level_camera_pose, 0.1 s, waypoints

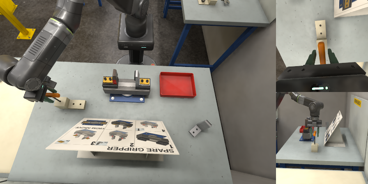R -393 583 223, 0 100 0, -4 0 -100, 40. Camera 719, 2 92 39, 100 -2 0
R402646306500600500496500400040

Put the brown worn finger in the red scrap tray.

R403628307500600500496500400045
